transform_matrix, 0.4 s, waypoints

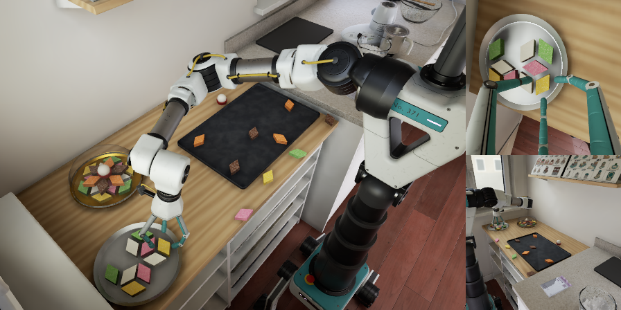R 519 -376 44, 22 -6 -97, -96 16 -23, 55, tips 0 -34 200, 29 17 200, -29 17 200. Base. Camera 699 83 915, -48 -47 -74, -70 71 0
matrix: -0.165 -0.960 0.224 0.519 -0.986 0.155 -0.062 -0.376 0.025 -0.231 -0.973 0.044; gripper: 0.055; thumb: 0.000 -0.034 0.200; index: 0.029 0.017 0.200; middle: -0.029 0.017 0.200
base: 0.000 0.000 0.000

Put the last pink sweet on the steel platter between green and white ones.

matrix: -0.176 -0.960 0.219 0.520 -0.984 0.166 -0.064 -0.375 0.025 -0.227 -0.974 0.084; gripper: 0.056; index: 0.030 0.017 0.200; middle: -0.030 0.018 0.200
